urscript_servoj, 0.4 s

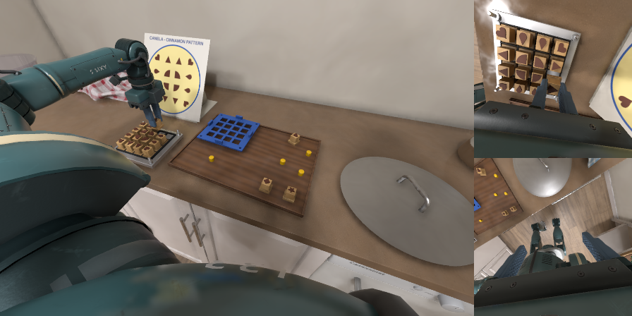R joints 161 28 -116 85 -30 109 -127, 323 -140 1361, 0 0 -100, 0 -100 0, 110. L joints 72 90 -70 82 -91 92 -82, 367 597 991, 0 1 -100, 96 27 0, 22. Torso joints 414. Base. Head 37 44. Camera 95 49 1346, 57 43 -70, 60 -80 0
servoj([2.8160, 0.4805, -2.0187, 1.4857, -0.5304, 1.9030, -2.2135]) # right
rq_move(0) # right
servoj([1.2526, 1.5631, -1.2196, 1.4386, -1.5836, 1.6043, -1.4241]) # left
rq_move(204) # left
set_torso([0.414])
set_base([0.000, 0.000, 0.0000])
set_head([0.6412, 0.7731])

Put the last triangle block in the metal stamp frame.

servoj([1.2024, 1.5620, -1.2544, 1.4443, -1.5734, 1.5203, -1.4170]) # left
rq_move(225) # left
